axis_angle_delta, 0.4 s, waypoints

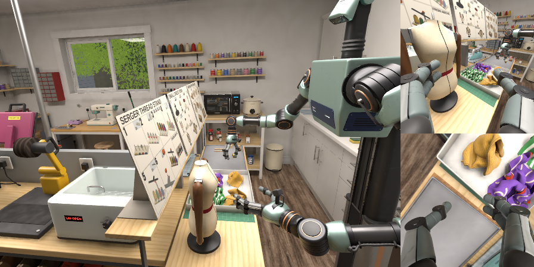R 470 -466 121, 1 20 -98, 69 70 15, 59, tips 0 -38 145, 12 37 146, -12 38 146. L 392 190 259, 64 -77 0, -77 -64 0, 99, tips 0 59 146, 12 -58 147, -12 -58 147. Base. Camera 446 864 692, 16 -94 -29, -99 -16 -4

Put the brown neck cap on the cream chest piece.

right position: -0.6 -2.0 -0.6; rotation: -0.83 -0.25 0.50 4.0; gripper: 6.0; thumb: 0.0 -0.1 0.0; index: 0.0 0.0 0.0; middle: 0.0 0.1 0.0
left position: 0.0 0.0 0.0; thumb: 0.0 0.0 0.0; index: 0.0 0.0 0.0; middle: 0.0 0.1 0.0
base: 0.0 0.1 0.0
